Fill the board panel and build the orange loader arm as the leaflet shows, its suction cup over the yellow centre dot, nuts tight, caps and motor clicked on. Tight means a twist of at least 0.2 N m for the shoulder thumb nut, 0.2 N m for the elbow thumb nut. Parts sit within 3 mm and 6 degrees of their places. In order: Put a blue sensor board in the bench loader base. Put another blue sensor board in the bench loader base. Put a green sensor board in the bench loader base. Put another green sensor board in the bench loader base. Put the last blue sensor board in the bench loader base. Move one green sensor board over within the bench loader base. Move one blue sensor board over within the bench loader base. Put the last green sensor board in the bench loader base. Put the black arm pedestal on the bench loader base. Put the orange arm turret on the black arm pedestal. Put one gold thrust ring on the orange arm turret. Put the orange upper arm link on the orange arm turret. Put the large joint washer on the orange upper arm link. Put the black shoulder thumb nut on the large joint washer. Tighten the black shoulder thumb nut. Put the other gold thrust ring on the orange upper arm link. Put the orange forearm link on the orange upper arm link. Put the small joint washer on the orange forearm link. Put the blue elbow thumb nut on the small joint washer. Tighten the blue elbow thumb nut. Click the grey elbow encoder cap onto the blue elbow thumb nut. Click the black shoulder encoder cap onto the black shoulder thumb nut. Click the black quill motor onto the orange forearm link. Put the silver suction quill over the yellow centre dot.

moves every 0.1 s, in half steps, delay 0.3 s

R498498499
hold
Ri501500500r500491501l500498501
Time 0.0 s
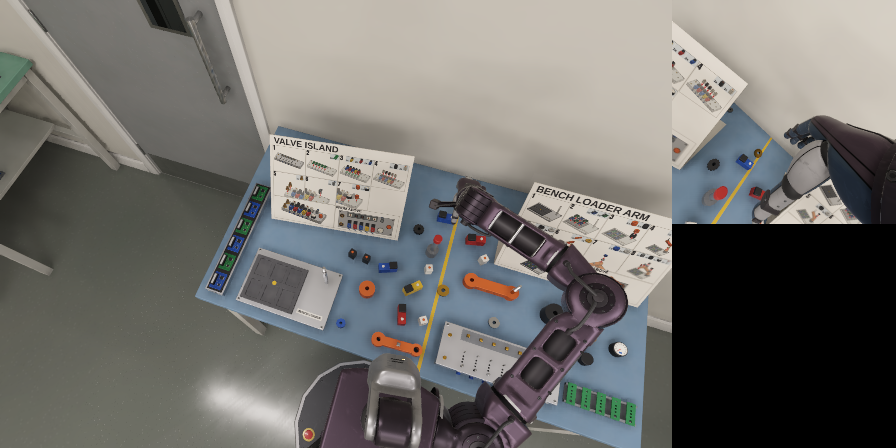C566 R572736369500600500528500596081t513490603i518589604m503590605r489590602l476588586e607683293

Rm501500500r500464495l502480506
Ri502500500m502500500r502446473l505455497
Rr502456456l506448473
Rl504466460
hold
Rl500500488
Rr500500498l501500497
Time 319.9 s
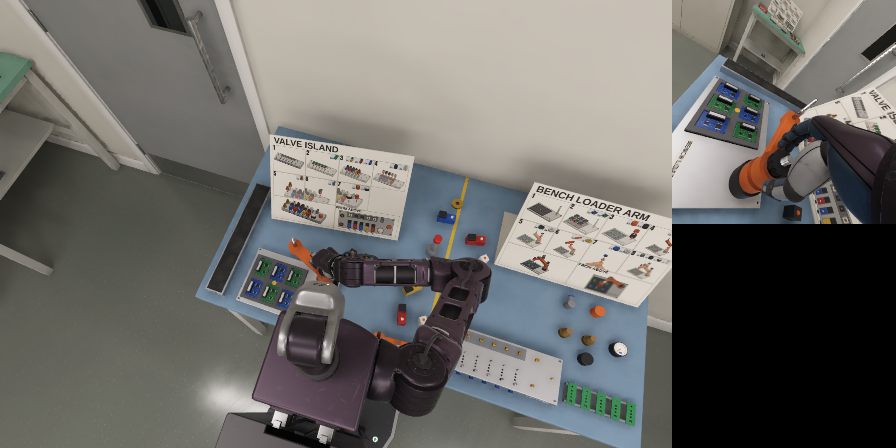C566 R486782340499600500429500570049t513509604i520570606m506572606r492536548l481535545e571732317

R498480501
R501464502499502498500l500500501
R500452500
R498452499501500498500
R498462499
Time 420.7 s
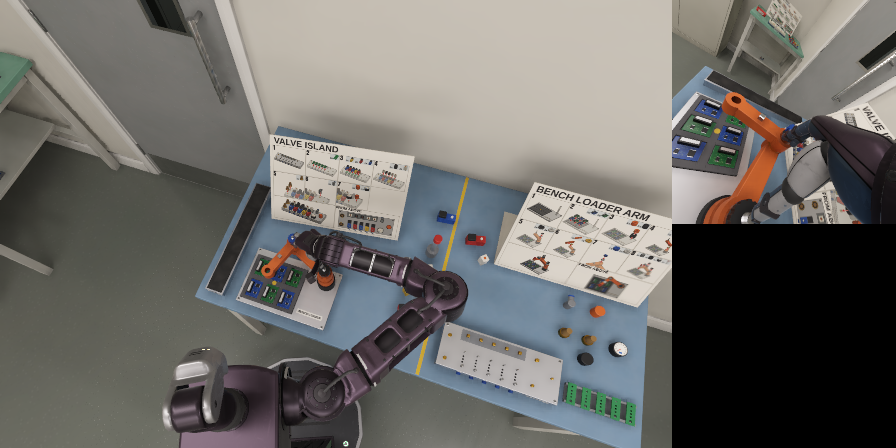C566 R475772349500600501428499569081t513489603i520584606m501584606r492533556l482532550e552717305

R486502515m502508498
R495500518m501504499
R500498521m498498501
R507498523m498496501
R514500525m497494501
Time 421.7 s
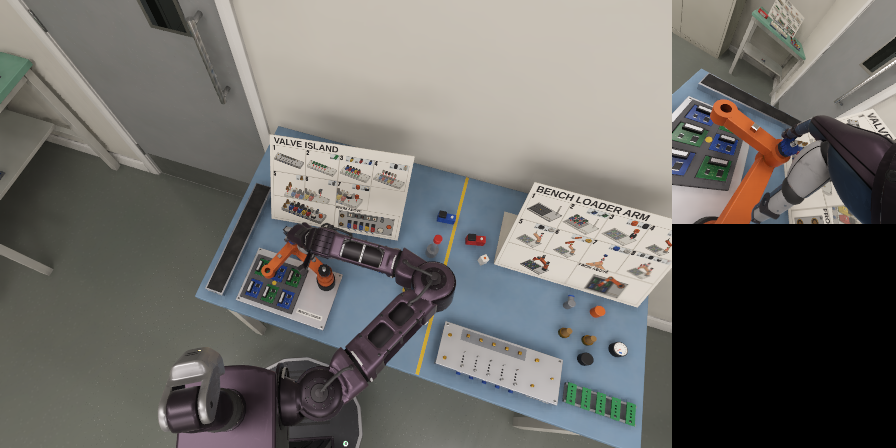C566 R471772355500600500426500567081t513489603i524590604m507593604r492533556l482532550e548718309

R520500490i496491504m501502500
R511502480i498488505m502503500
R503502474i500489504
R495502470i500490504
R487500471i502494502m500501500
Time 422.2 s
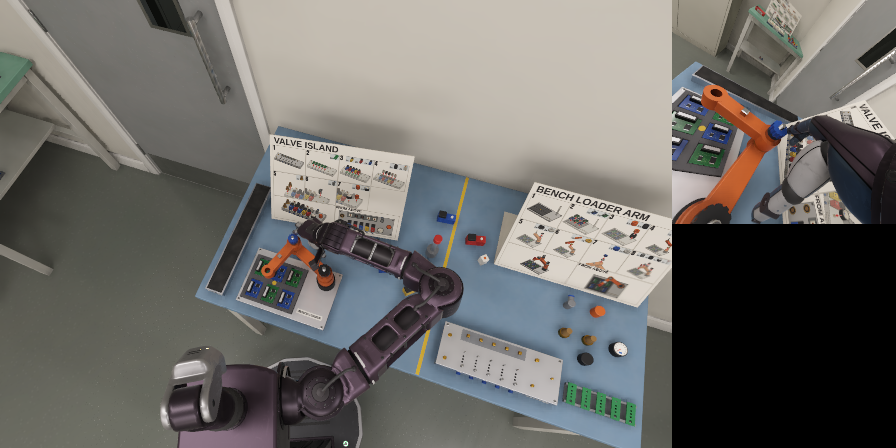C566 R477772357500600500427499568081t513489603i518595602m504587605r492533556l482532550e551718306

R481500470
R478500475i503503499
R472500477i503507498
R467500481m504504499
R467502489
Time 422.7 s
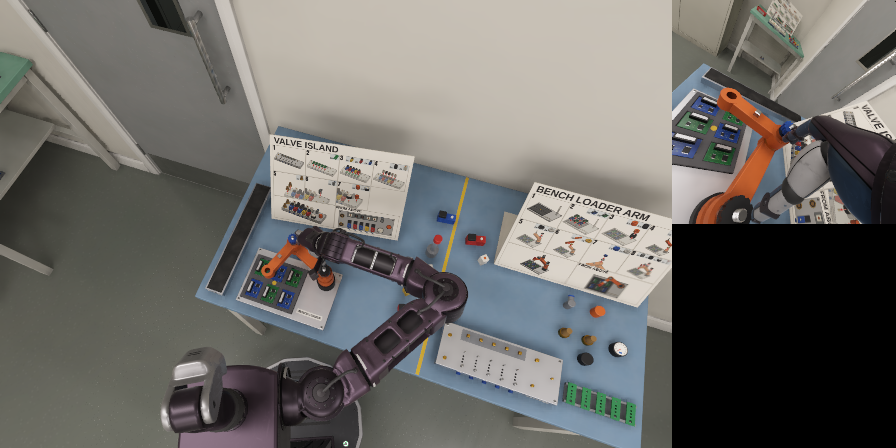C566 R477773351500600500427500569081t513489603i517582606m503588606r492533556l482532550e552718304

R470502499m504510498
R480502508m503510498
R486502515m501507499
R495500518m499501500
R500500521m498497501
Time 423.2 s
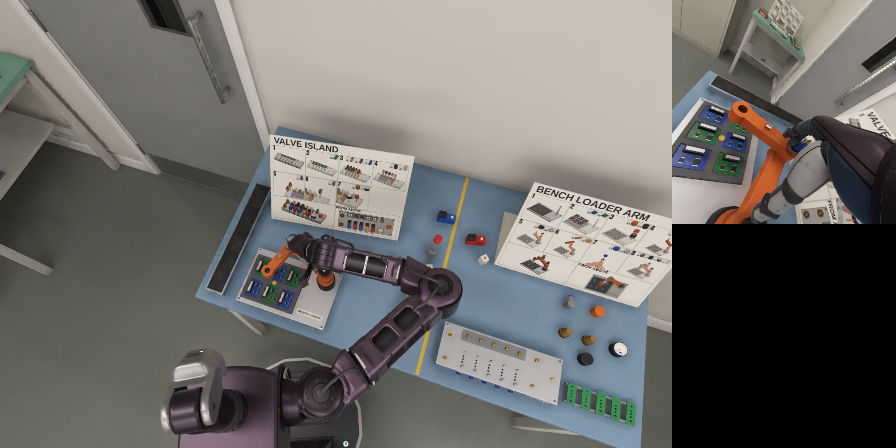C566 R470773348500600500427500568081t513489603i520589604m506590605r492533556l482532550e549719308

R507498523m498496501
R514500525m497495501
R522500525
R527500521m496493501
R531500513m497492501
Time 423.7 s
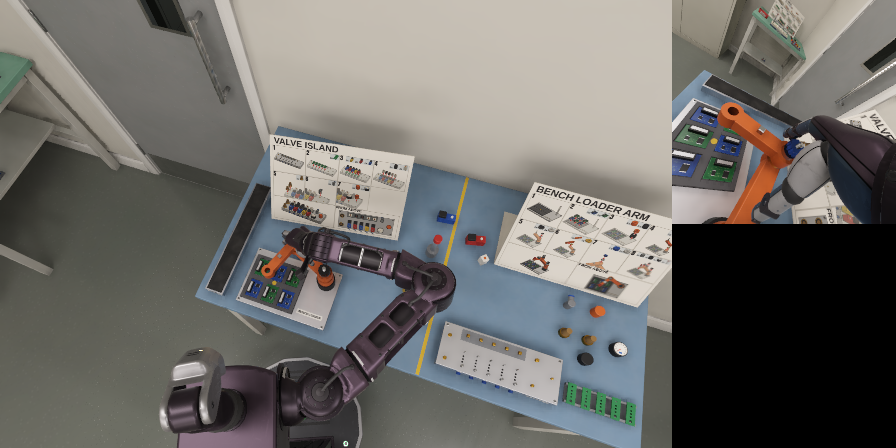C566 R469773353500600500426500568081t513489603i520589604m508593605r492533556l482532550e548719310

R531500505
R527500498i496491504m500499500
R522500489i496488505m501502500
R513500479i498487505m501503500
R503502476i500488504
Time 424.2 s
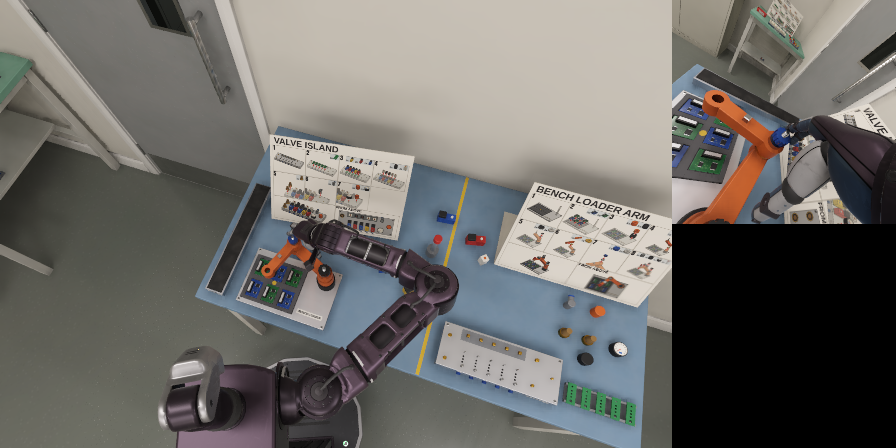C566 R475773357500600500426500568081t513489603i522598600m504587605r492533556l482532550e550719308

R497500482i501493502
hold
Ri502503500
hold
Ri503506498
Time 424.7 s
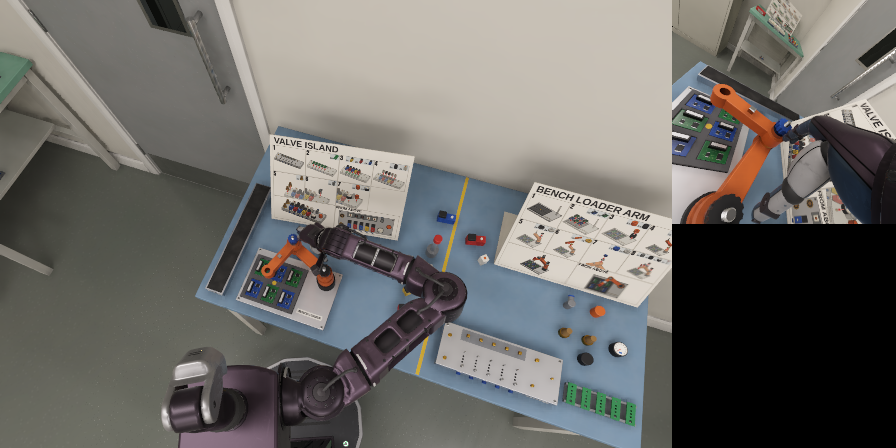C566 R478773354500600500427500568081t513489603i517582606m505589605r492533556l482532550e552719305

Ri503507498
Ri503508497
Ri503509497
Ri503510497
Ri503511496
Ri503511496
Ri503512496
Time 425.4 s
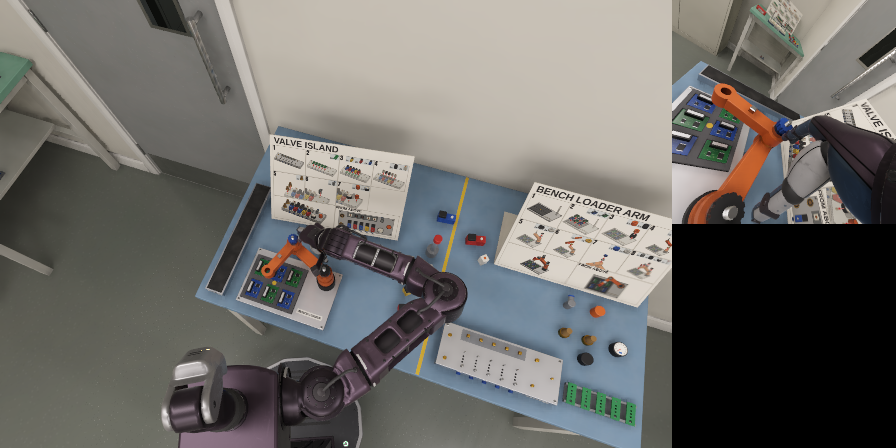C566 R479773354500600500427500568081t513489603i519584606m505589605r492533556l482532550e552719305

R491498492i503512495
R487498483i503513495
R478498475i504513495
R473498473i505513494
R470498478
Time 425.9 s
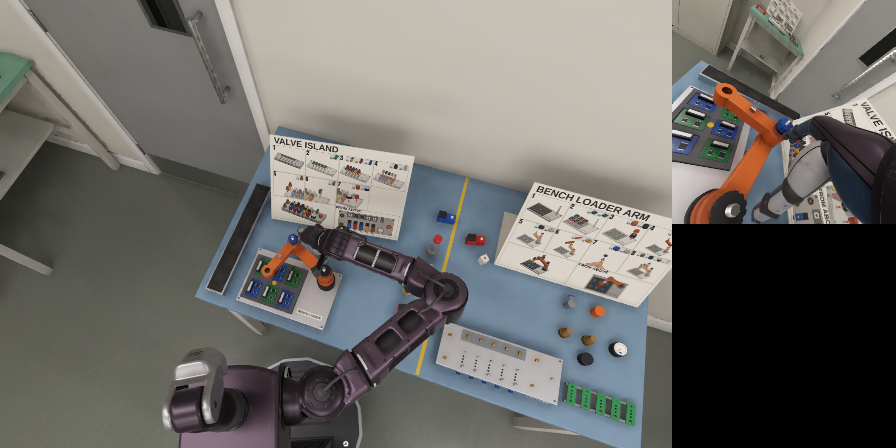C566 R479773353500600500427500569081t513489603i518586605m505589605r492533556l482532550e552719304

R468500483i502509496
R468500491i499499501m503507499
R470502497i498495502m503510498
R477502507i497492504m502511498
R485502513i498494503m501509498
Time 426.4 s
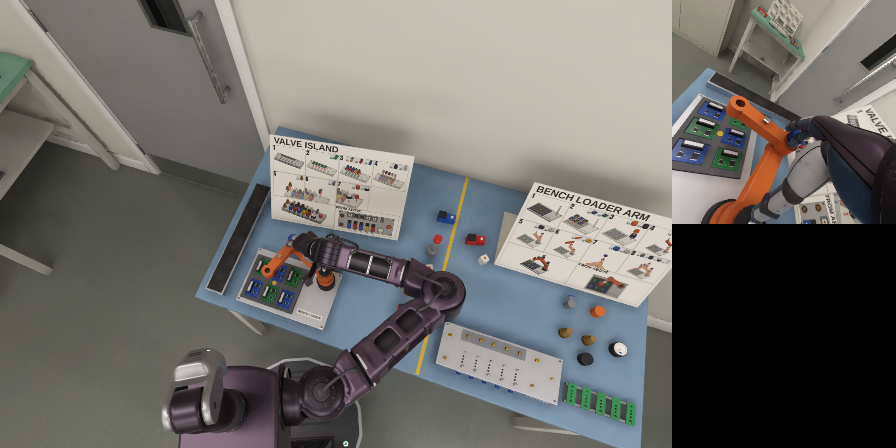C566 R473773347500600500427500569081t513489603i523599600m504582606r492533556l482532550e551719306

R493500517m500504499
R500500519
R504500522m498500500
R511500524m498498500
R518500524m497496501
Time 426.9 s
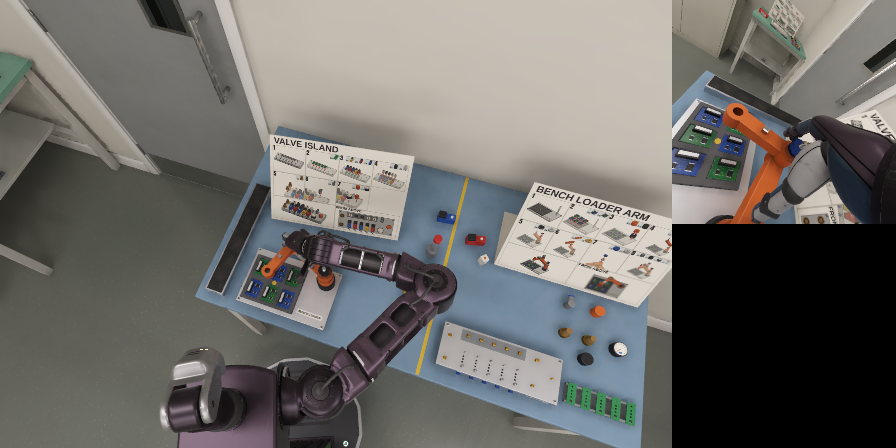C566 R469773351500600500427500568081t513489603i520590604m508594604r492533556l482532550e548720310

R523500522
R528500517m496493502
R530500510i497495502m498494502
R528500502i496491504m500497501
R523500493i495489505m501500500
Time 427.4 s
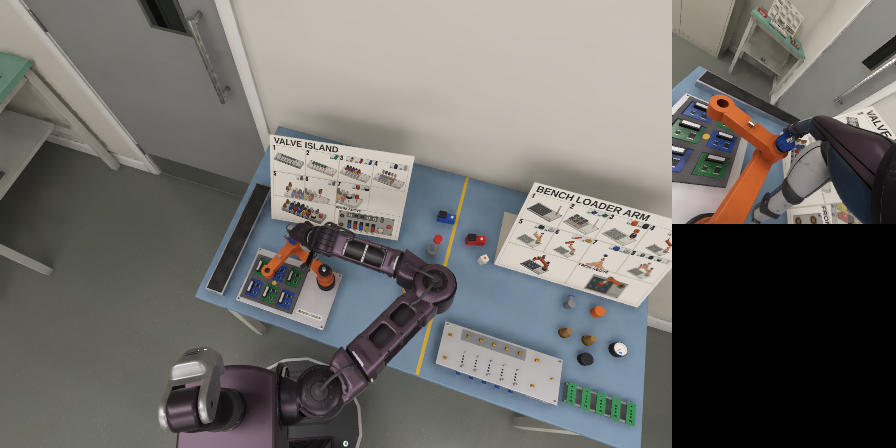C566 R472773356500600500426500567081t513489603i524595602m505593604r492533556l482532550e548720309

R514500483i497487505
R505502475i500487505
R496502472i500489504
R489500470
R482500470i502497501
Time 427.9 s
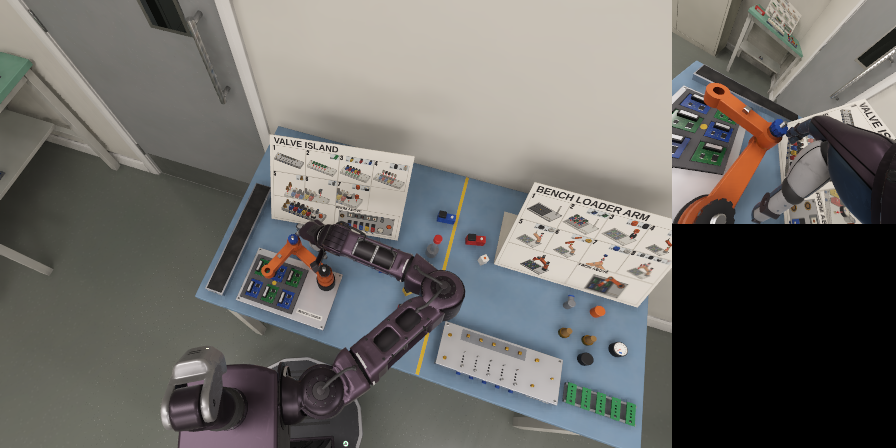C566 R478773356500600500427500568081t513489603i517590604m505589605r492533556l482532550e551719306

R479500473i503502499e499496502
R473500475i503506498
R468500478i502507498m503503500
R467502487
R467502495m504509499
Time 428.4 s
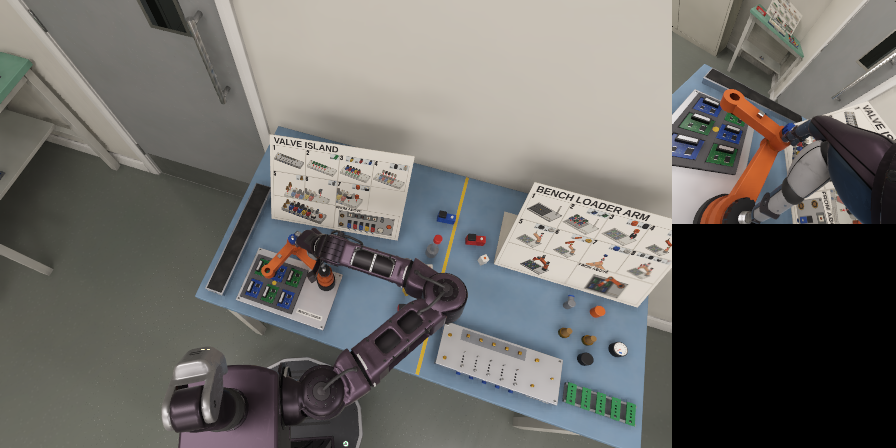C566 R476773349500600501428499569081t513489603i519583606m501585606r492533556l482532550e552719305

R476502505m504510498
R485502513m503508498
R493500517m501502499
R500500519m499498500
R505500524m498497501
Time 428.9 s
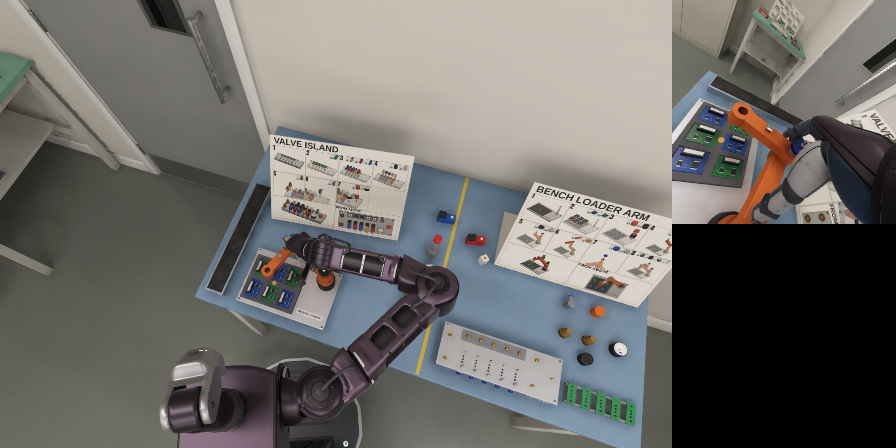C566 R469773349500600500427500568081t513489603i520589604m507592605r492533556l482532550e549720309

R512500526m497496501
R517500528m497496501
R518500530m496495501
R504500526m496494501
R486500517m496494501
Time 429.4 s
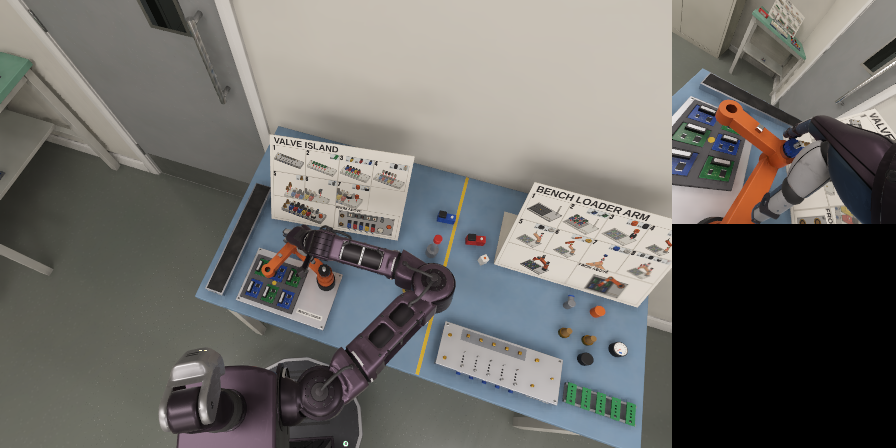C566 R470773354500600500426500567081t513489603i520589604m508594604r492533556l482532550e548720310

R472500511i498498501m499499501
R464500511m501501500
R467500508m501502500
R476500505e484494515
R488500502i501500500
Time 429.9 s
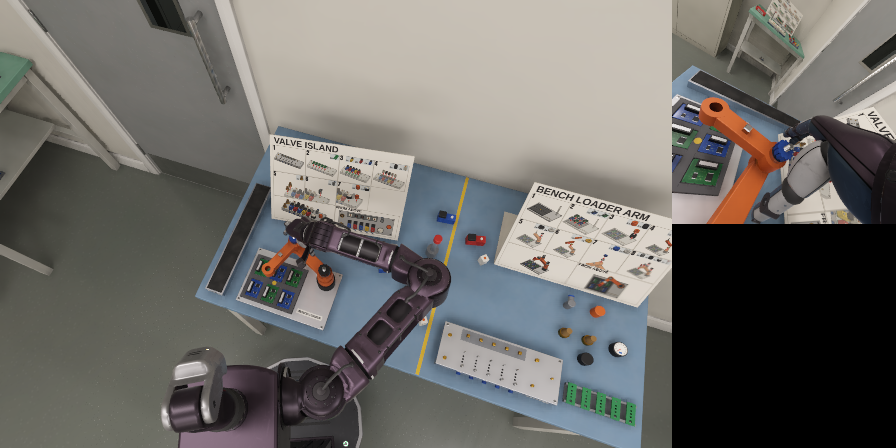C566 R468774359500600500427500568081t513489603i520589604m504588606r492533556l482532550e545720313

hold
hold
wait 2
R501500504t500514502i500493501m500492500
R504500507500496500500t500518502i500488501m500488500
R504500505500480500500i500487501
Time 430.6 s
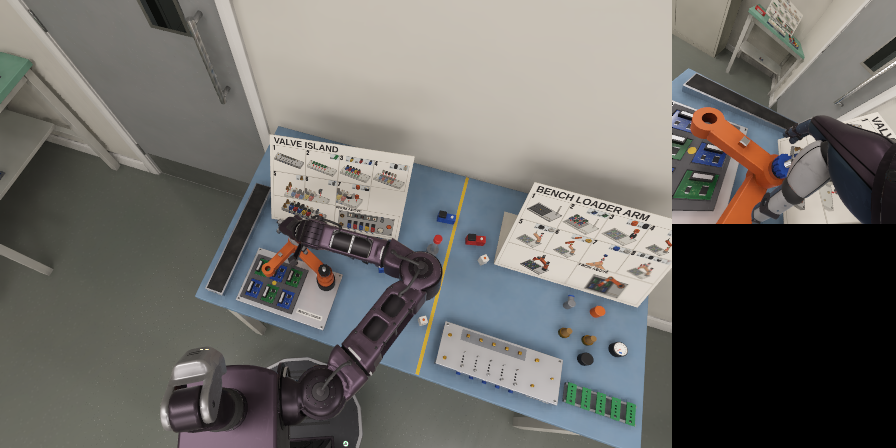C566 R464774360500600500427500568081t513489603i520589604m505589606r492533556l482532550e541719316

R501498502500458500500t500511500i500489500m500489500
R498498501500434500500t500511500i500489500m500488500
R498498501500420500500t500506500i500490500m500488500
R498500499500408500500t500505500i500501500m500500499
R498500499500398500500t500512498i499498499m500497499r500501498l500501499
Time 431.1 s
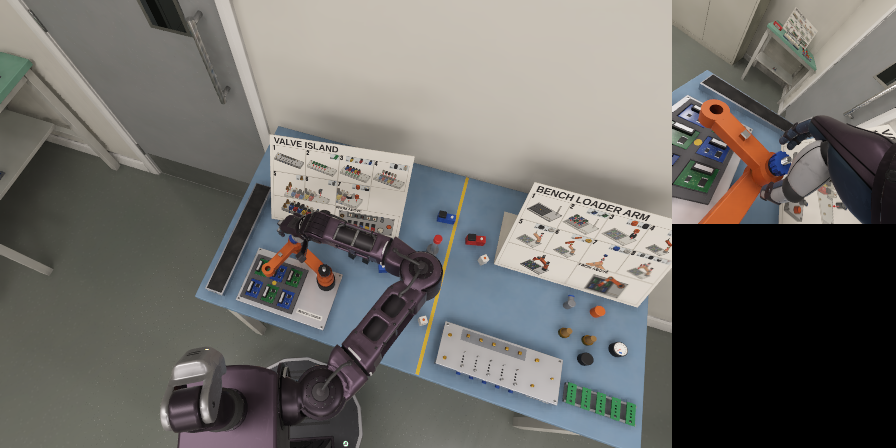C566 R465774361500600500411500546049t513510605i520571606m505572606r492533556l482532550e541719317

R495498497500404500500t500503499i499497499m500497499r500501500
R495498497501424502500t501509498i499491499m500491499r500500498l500501498
R497498497500452500500t500495500i500497500m500497500r500500501l500500501
R499498498502480499500t500496501
Rt499495501l500500501
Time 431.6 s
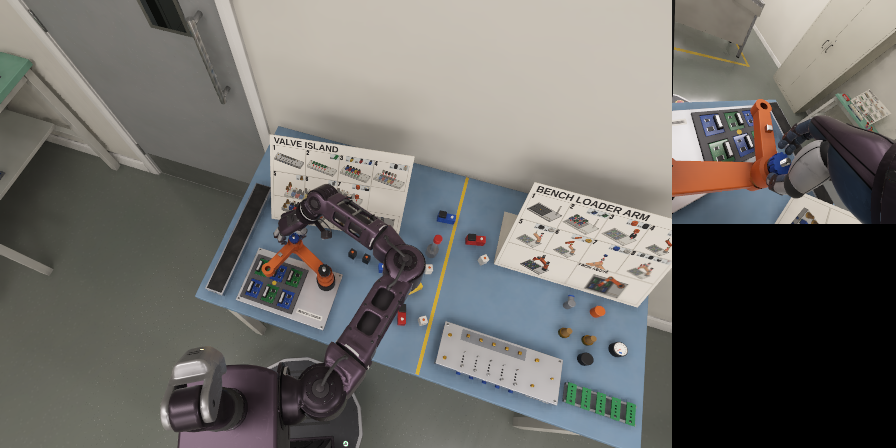C566 R465774362500600500405500469033t513519604i519564605m505564605r492534555l482533549e531725324

Rl501500500
hold
R498500499t500506500i500496501m500496501
Rt500506500
Ri500495500m500496500
Rt500505500i500493500m501494500
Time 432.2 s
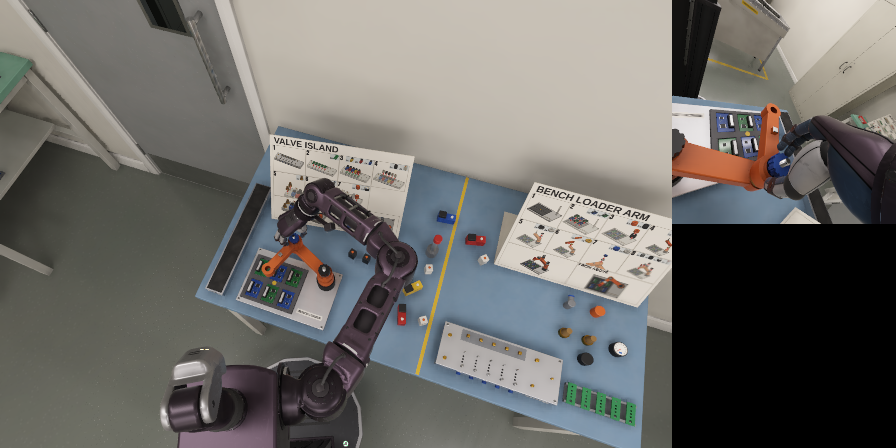C566 R465774362500600500408500461036t513515605i519563605m505563605r492534555l482533550e529725325

Rt500499500i500493500
Rt500499500i500494500m500495500
Rt500503499i500498499m500499499
Rt501511498i500497499m500497499r500500499
Rt501517496i499494498m500494498r500500497l500500498
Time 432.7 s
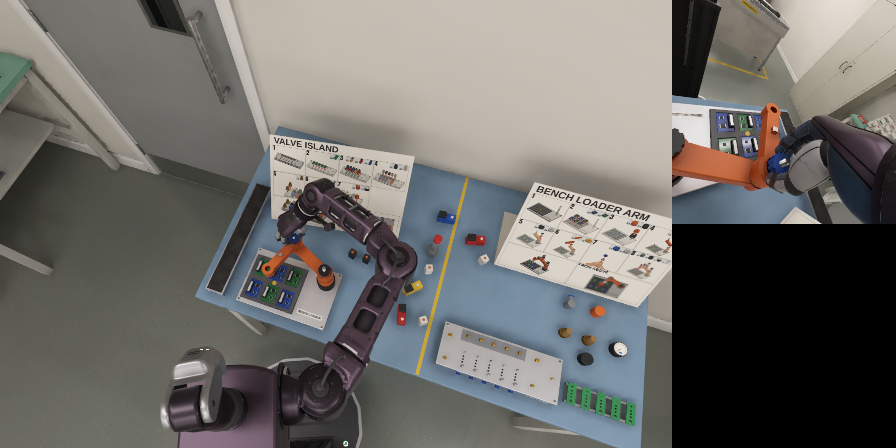C566 R465774362500600500408500461024t513520605i520556606m506557606r492534555l482533550e529725325

Rt501519495i499492497m499492497
R497498497500504500500t501517495i499491497
R497498497500516500500t501517495i499491497m499491496r500500498l501500498e511492495
R498498499500534500500m500491497r500500498
R498498499500556500500r500500498l500500498
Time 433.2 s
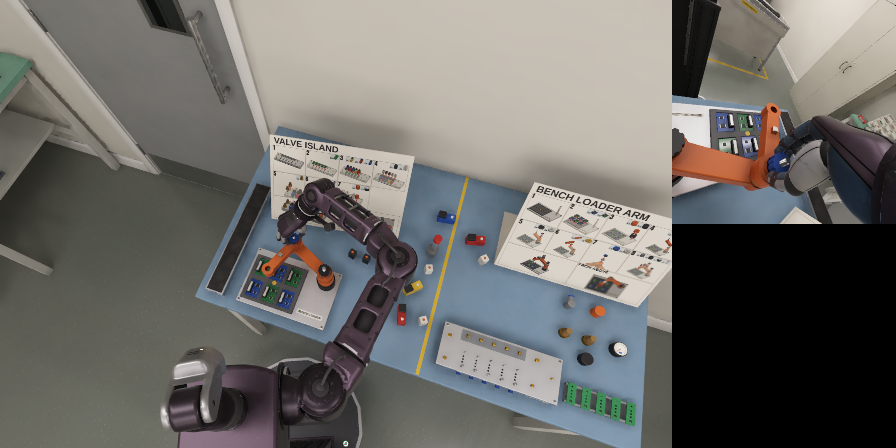C566 R465774362500600500408500461021t513522604i520554606m505556606r492534553l482533548e529725325

R499498496500572500500
R499498498500580500500t503517495r500500498l500500498e541478471
R499498498500580500500
R499498496500580500500
R499498496500580500500r500501498l500501499
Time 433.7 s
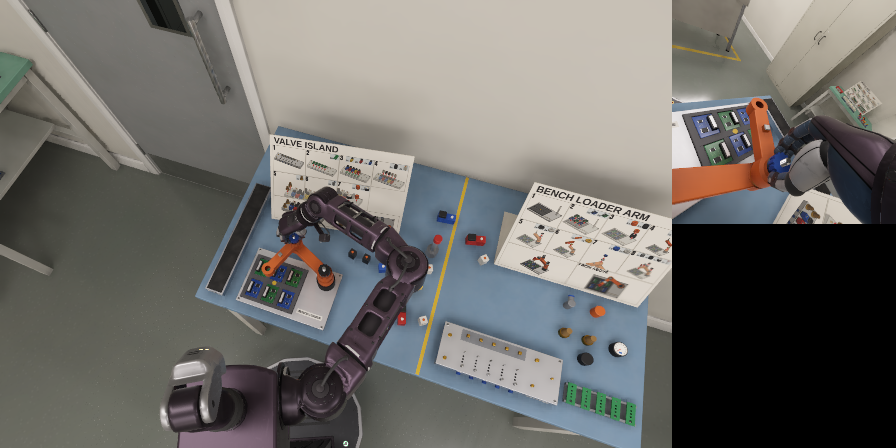C566 R465774362500600500400500504020t511522604i520554605m505556606r492534551l482533546e538722319

R499498496500580500500
R499500496502580499500
R499498496502582499500
R501498498502578499500t504516495i498490497m500490496r500501499l500501499
R501498498500564500500e480506517
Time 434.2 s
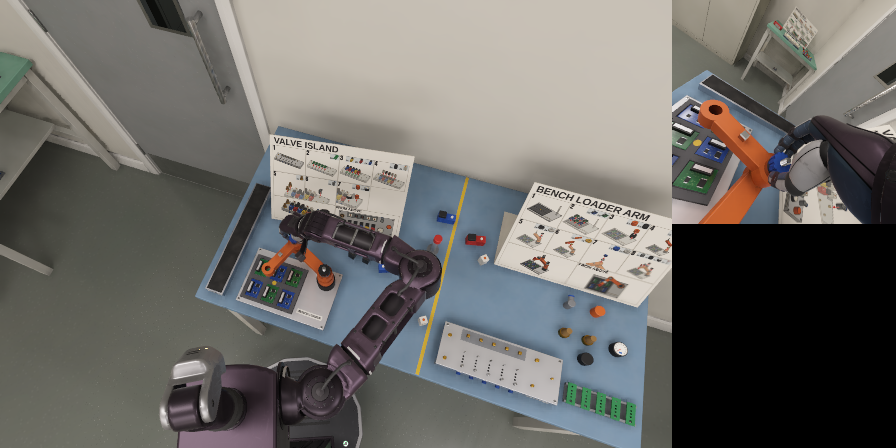C566 R465774362500600499427501568020t511523604i520554605m505557606r492535548l482534544e541718317

R501498496500546500500
R499498496499524498500
hold
R501498496
hold
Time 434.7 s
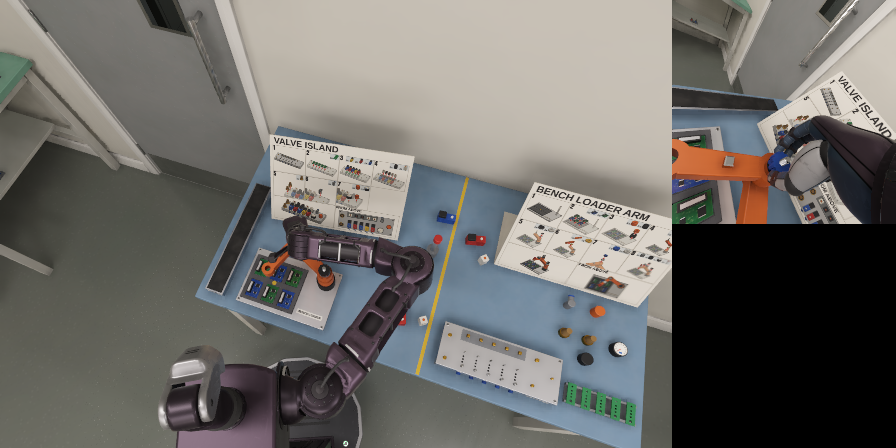C566 R465774362499600500470500595020t513523604i520555605m505557606r492535547l482535543e537720320

R499498496500500500500
hold
hold
hold
hold
R497498497500500500500
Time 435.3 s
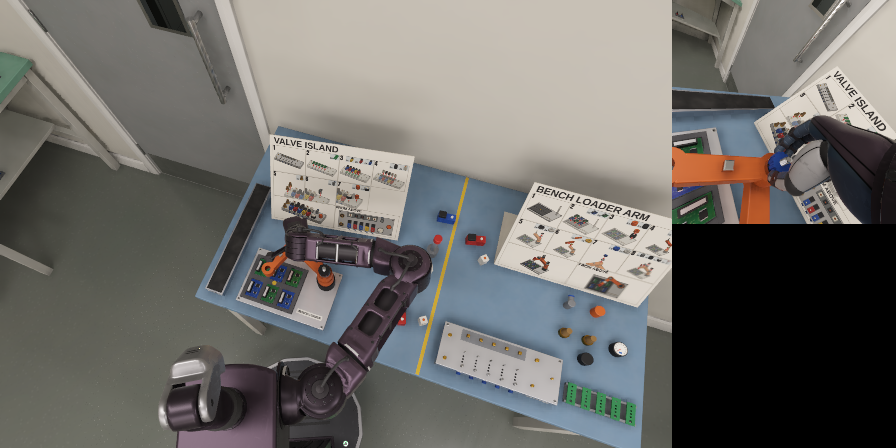C566 R465774362499600500474499597020t513523604i520555605m505557606r492535547l482535543e537720320

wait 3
Rt503510497i499493498m500493497
Rt501502500i500498500m500498500
R499498496t500499500i500502500m500502500
Rt500497500i500504500m500504500
Rt500494500i500508500m500506500r500500501l500500501
Rt500493500i499508499m500506499r500500503l500498502
Rt500496500i499505499m500504499r500499503l501497503
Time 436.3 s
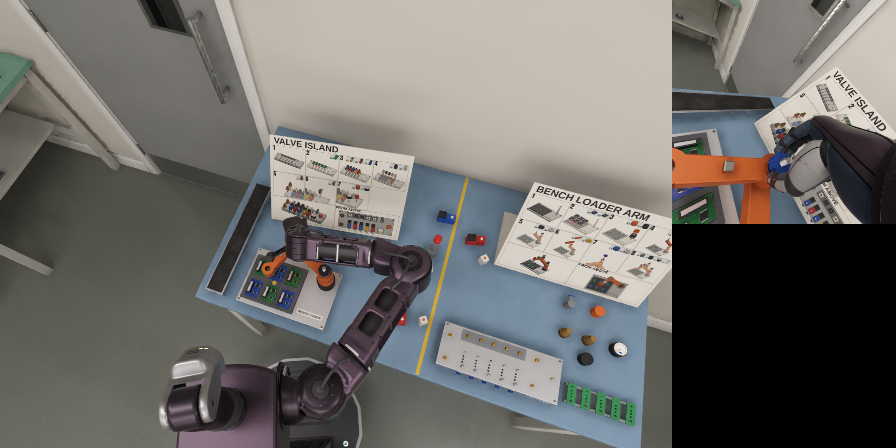C566 R465774362498600500474499597024t512521604i521556606m505559606r492535547l482535543e537720320

Ri500502500m500501500r500499506l500499503
Rm500499500l500500502
R499500498501500498500l500500502
R501500498501496496500i500499500
R499500498499478498500r500500501
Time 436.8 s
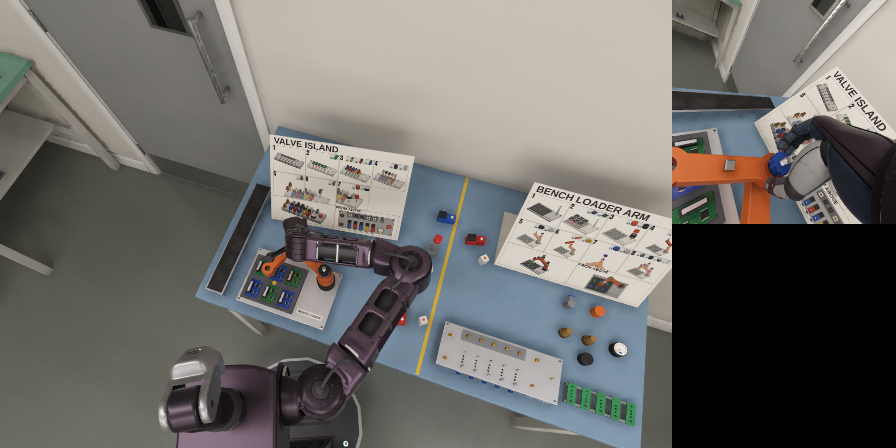C566 R465774362498600500474500597037t512515604i520564605m505564605r492534553l482533546e537721320

R499500498499456498500l500500501
R499500498499430498500r500500501l500500501
R499498498500414500500l500500501
R498498499498410501500l501500502
R498498501500412500500
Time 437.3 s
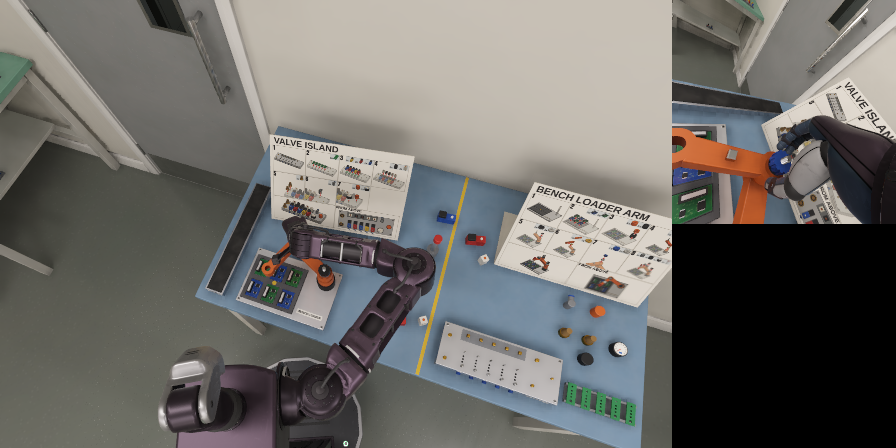C566 R465774361501600500447501585036t512515604i520564605m505564605r492534555l482533548e540719318

R496498501501410502500
R496498501501408502500
R498498499501406502500
R497498497500406500500e455520532
R495498497500420500500
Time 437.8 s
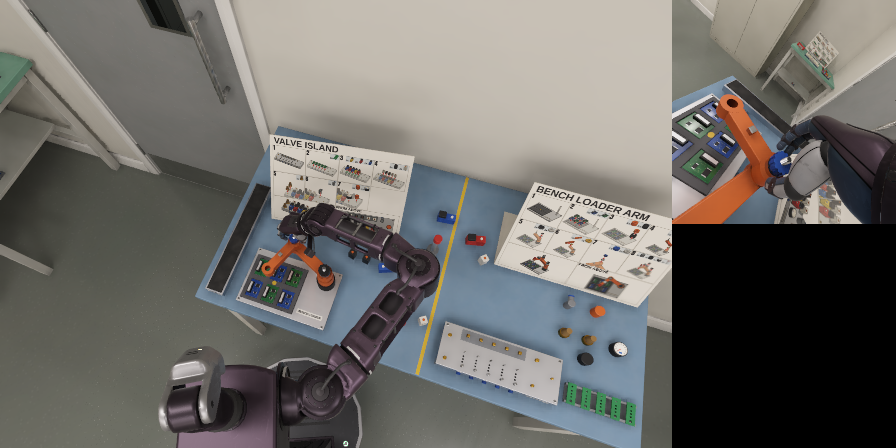C566 R465774362501600500404501529036t512515604i520564605m505564605r492534555l483533550e540718317

R495498497500440500500
R497500497500466500500
hold
hold
R499498498
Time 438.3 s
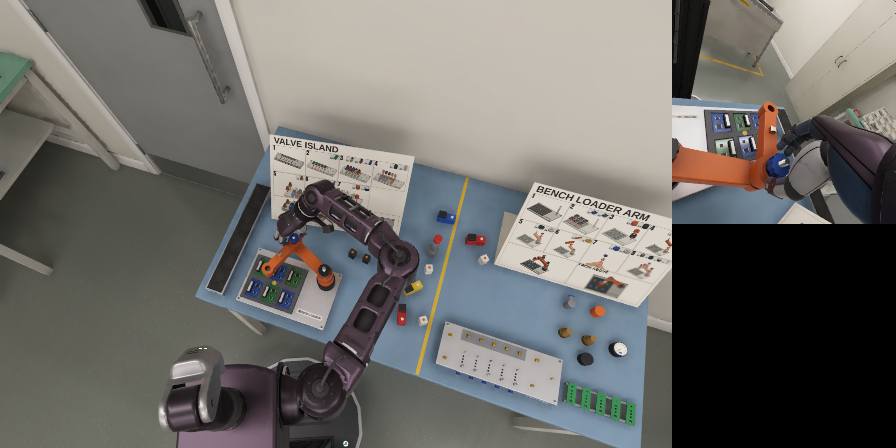C566 R465774362500600500408500462036t512515604i520564605m505564605r492534555l483533550e529723325

R498498499500500500500
hold
hold
R499500498t500505500i500495500m500495500
hold
Ri500495500m500495500
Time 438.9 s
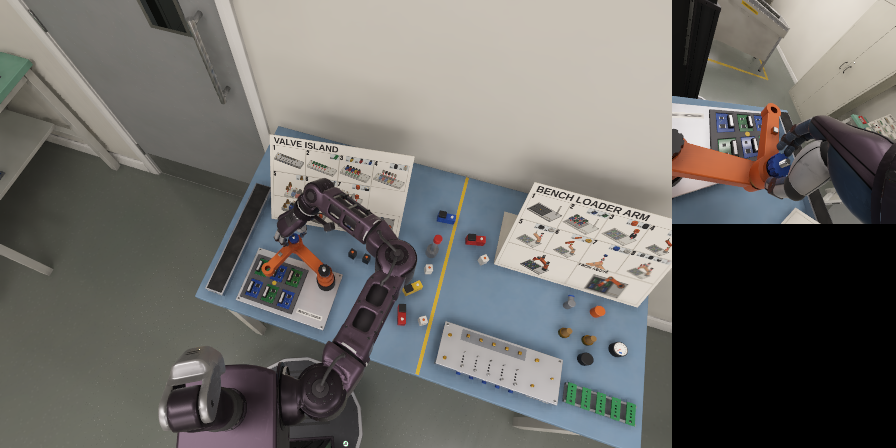C566 R465774362500600500408500461036t512515604i520564605m505564605r492534555l483533550e529723325

Rt500504500i500494500m500495500
Ri500495500m500495500
Rt500499500i500494500m500495500
Rt501500500i500498500m500499500
Rt501507499i499497499m500497499l500500499
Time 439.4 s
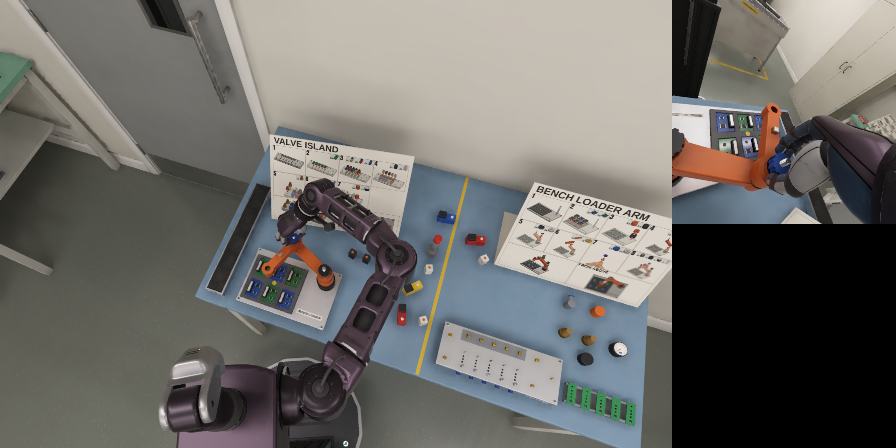C566 R465774362500600500408500461024t512520604i520556606m505557605r492534555l483533550e529723325

Rt501515497i499495498m500495498r500500498l500500498
Rt501519495i499493497m499493496
R498498499500508500500t501517495m499492496r500500498l500500498
R498498499500522500500t501517495i499491497m499491496r500500498l501500498
R498498499500540500500m500491497r500500498e528486483
R498498499502562499500i498491498r500500498l500500498
R499498498502574499500
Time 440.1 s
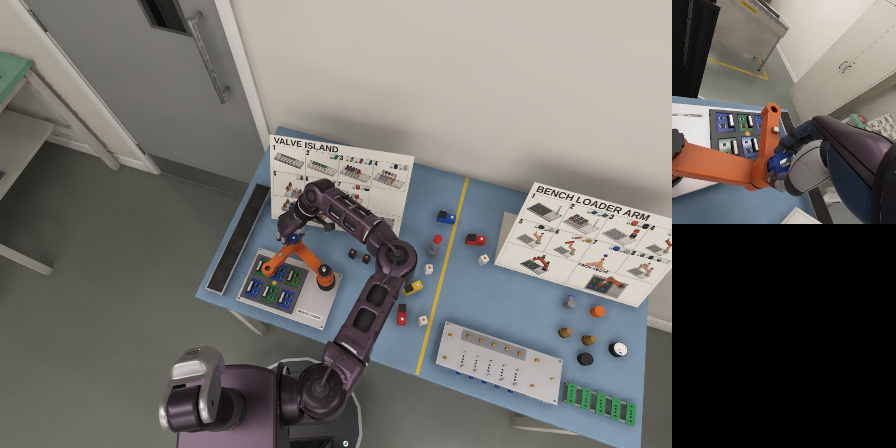C566 R465774362500600500406500465021t513522604i520554605m505556605r492534553l482533548e530723324

R499498498500580500500r499500498l500500498
R499498498500580500500
R499498498500580500500r500500498l500501498
R499498498500580500500
R499500498500580500500m499490496r500501498
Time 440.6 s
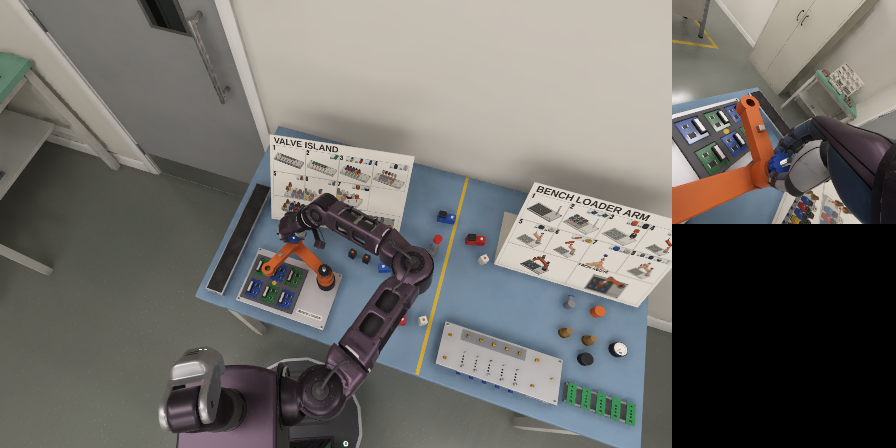C566 R465774362501600500402501522021t512522604i520554605m506556605r492534550l482533545e539718318

R501498498500582500500
R501498498502582499500
R501498498502574499500
R501498498502560499500
R501498498499542498500e480498517
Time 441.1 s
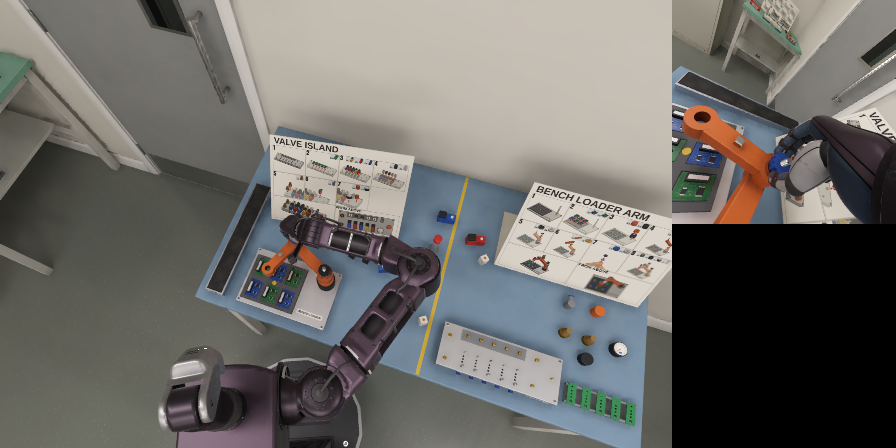C566 R465774362500600499440500580020t511523604i520554606m505557605r492535548l482534543e540717318

hold
R501498496499506498500
hold
Rt503515496i498490497m500489496r500501499l500501499
R499498496500500500500
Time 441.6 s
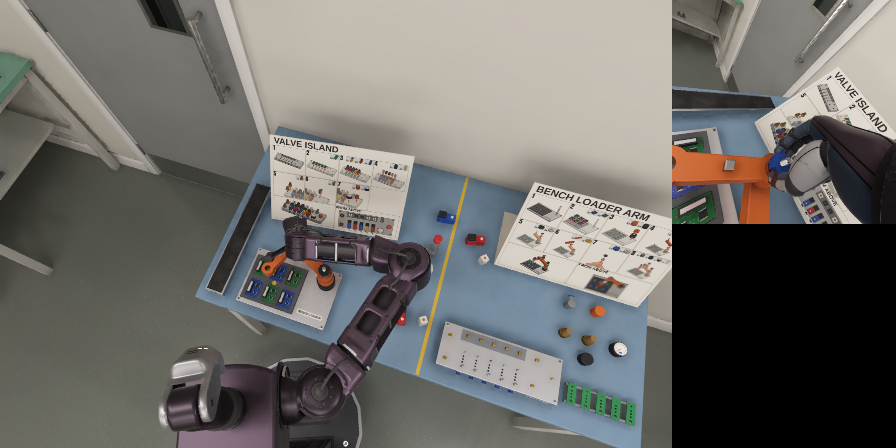C566 R465774362499600500474500596020t512523604i520554606m505557605r492535548l482534543e536718321

hold
hold
hold
Rt502514496i499491497m500490497
Rt501506499i500496499m500496499
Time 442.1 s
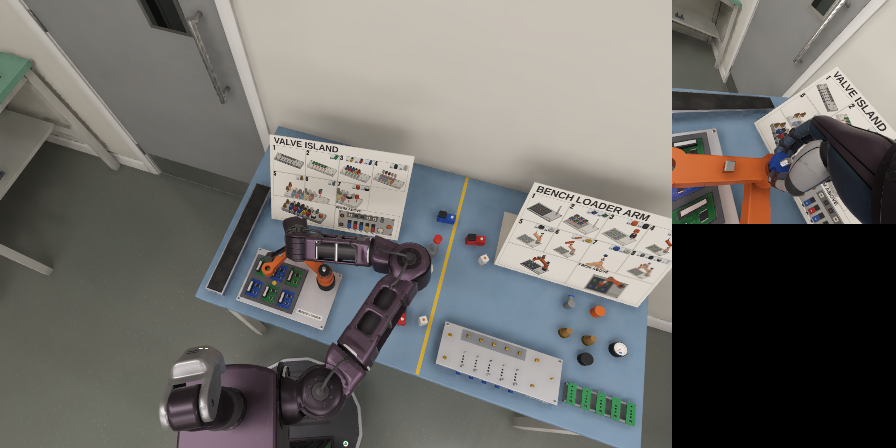C566 R465774362498600500474499597022t512522604i520555606m505557606r492536547l482535543e536718321

Rt500499500i500501500m500501500
Rt500497500i499503500m500502500
Rt500496500i499504500m500504500
Rt500493500i499509499m500507499r500499502l500499501
Rt501495500i500508499r500498505l500498504
Ri500504499m500503499r500500504l500499503
Ri501500500m500499500r500500503l501499505
Rr500500502
R499500498499500498500
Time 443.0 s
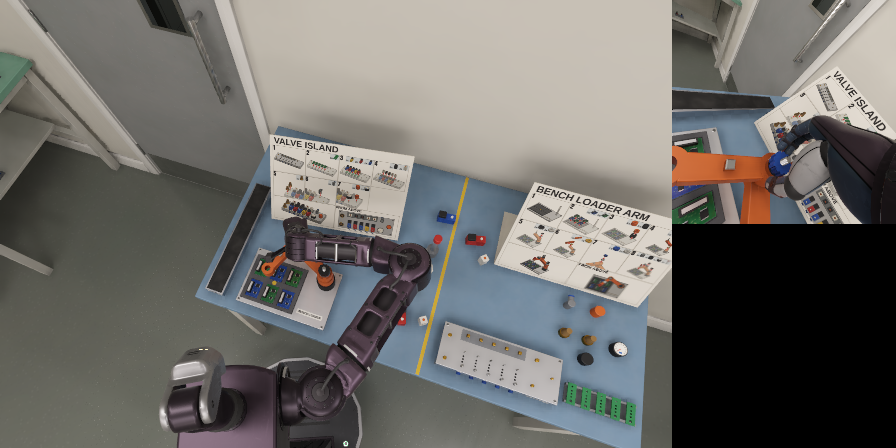C566 R465774362499600500474500597037t512516604i519565605m505565605r492534550l482533545e536718321

R501500498501486498500r500500502
R499500498501468498500l500500501
R499500498499442498500r500500502l500500501
R499500498498420499500l500500501
R499500498498412501500
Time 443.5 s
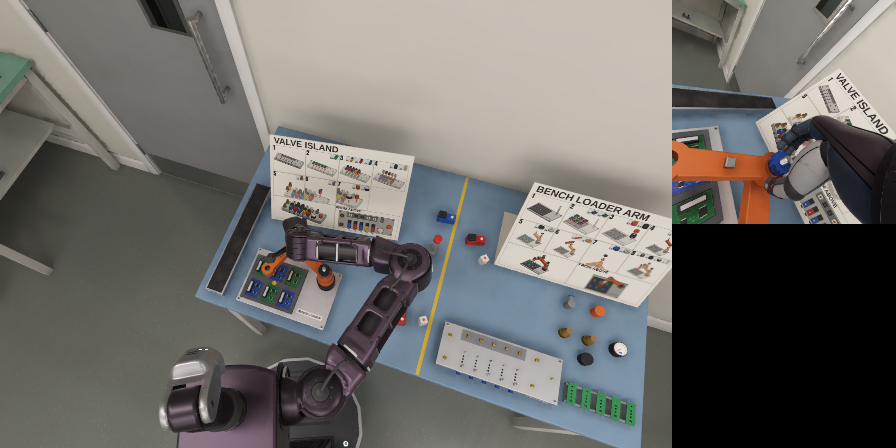C566 R465774362500600500468500595036t513515604i520564605m505563605r492534553l482533549e536718320

R498498501501412502500
R498498501501414502500
R498498501500414500500
R498498499500412500500
R496498499501408502500e464526528
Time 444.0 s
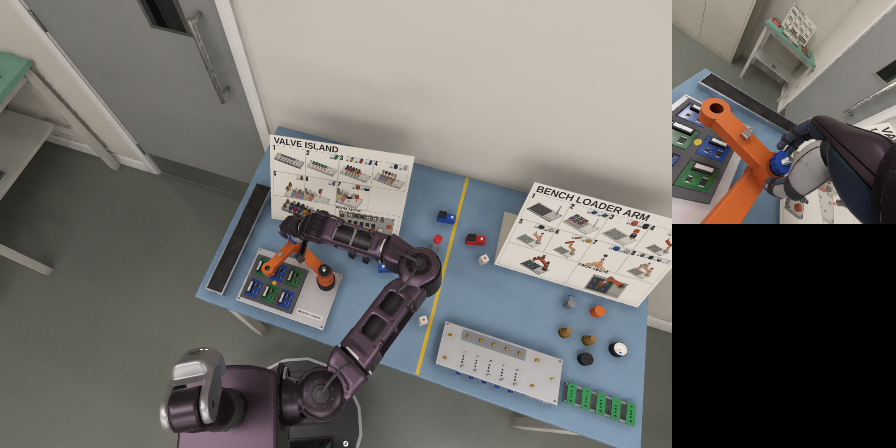C566 R465774362501600500411501545036t513515604i520564605m505563605r492534555l482533550e540715317

R496498499501410502500
R497498497500426500500
R497500497500448500500
R499500498500472500500
hold
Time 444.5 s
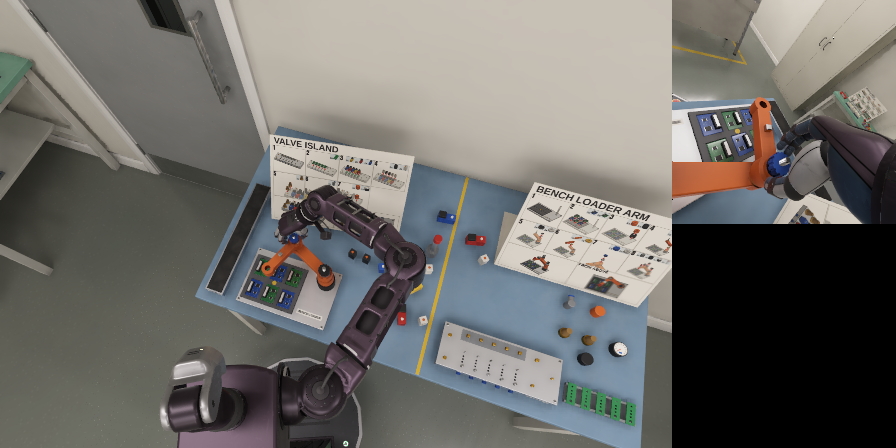C566 R465774362500600500403500477036t513515604i520564605m505563605r492534555l482533550e534720322

hold
R497498497
Rt500502500i500498500m500498500
Rt500505500i500495500m500495500
Rm500495500
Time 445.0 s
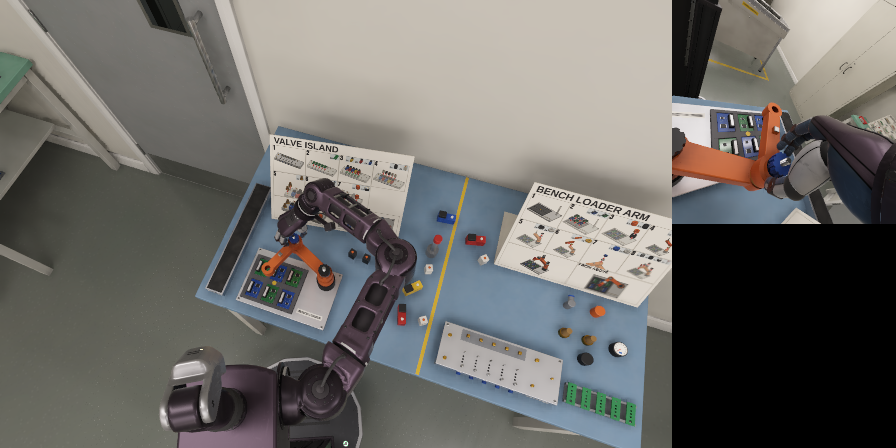C566 R465774362500600500408500461036t513515604i520564605m505563605r492534555l482533550e529722325

Rt500504500i500495500m500495500
Rt500504500i500495500m500495500
Rt500499500i500495500m500495500
Ri500495500m500495500
Ri500495500m500500499
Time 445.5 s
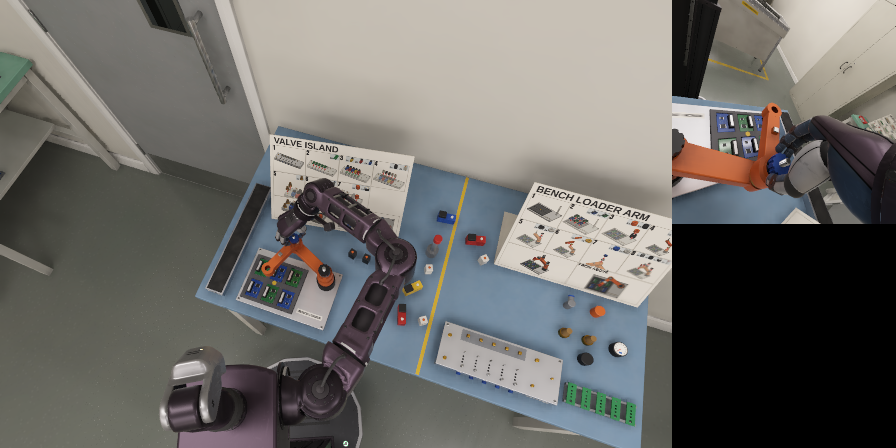C566 R465774362500600500408500461025t513519604i520557605m505557605r492534555l482533550e529722325

Rt500502500i499499500m500499499
Rt500509499i499497499m500496499l500500499
Rt501514497i499495498m500493498r500500498l500500498
Rt501512497l501500498
Rt501512497i499493498m499492497r500500498l501500498
R499500498500512500500r500500498l501500498
R499500498500530500500r500500498
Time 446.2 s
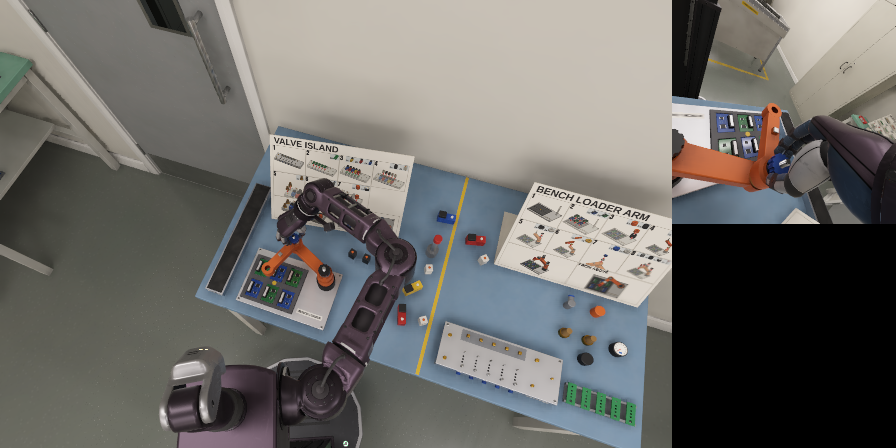C566 R465774362500600500408500461021t513520604i520554605m506555605r492534554l482533549e529722325

R500500500502554499500r500500498l500500498e535482479
R500500500502572499500t501513497i499493498m500491497r500500498l500500498
R499498498500582500500t501515496i499492497m500490496r500500498
R500500500500588500500t501516496r500500498l500501498
R502500499500588500500t502516496m500489496r500500498
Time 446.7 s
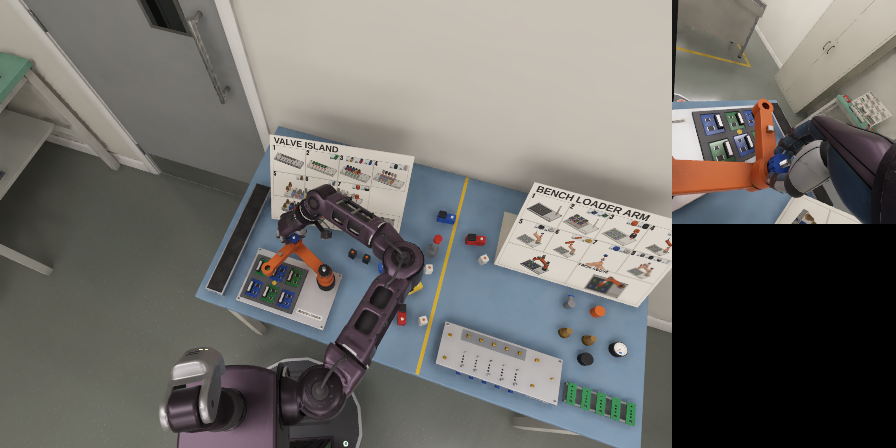C566 R465774362501600501400501493021t512521604i520553605m505555605r492534551l483533545e535719321

R501500498500584500500i498492498
R501500496500584500500r499501499l500501499e508492493
R501500498500586500500
R501500498502588499500t505514496m499487494r500501499
R501500498502590499500
